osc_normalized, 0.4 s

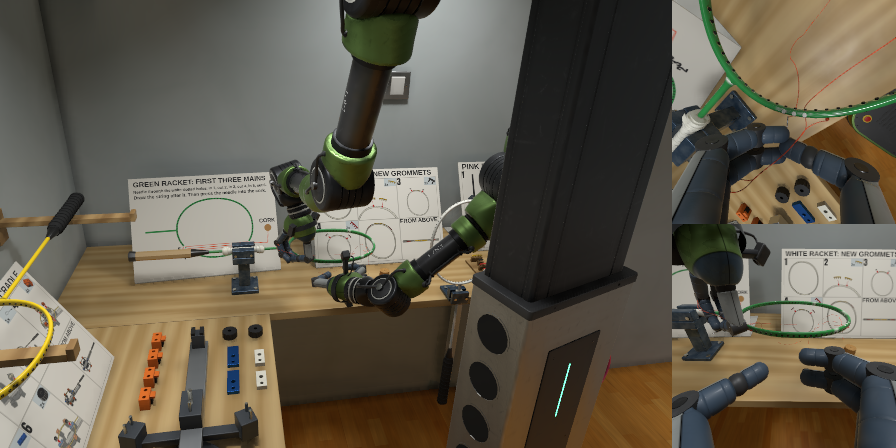R 414 97 911, 92 -30 -24, -28 -95 10, 29, tips 0 -23 130, 12 22 131, -12 22 131. L 536 167 900, 23 12 -97, -87 -43 -26, 0, tips 0 4 128, 12 -4 131, -12 -4 131. Base. Camera -555 660 1561, 79 -45 -42, -49 -87 3

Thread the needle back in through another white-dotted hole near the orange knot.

[0.000, 0.000, 0.000, 0.000, 0.000, 0.000, 0.54, 0.000, 0.000, 0.000, 0.000, 0.000, 0.000, 0.000, 0.000, 0.000, 0.006, -0.013, 0.001, 0.000, 0.000, 0.000, 1.00, 0.000, 0.000, 0.000, 0.000, 0.000, 0.000, 0.000, 0.000, 0.000, 0.000, 0.000, 0.000]
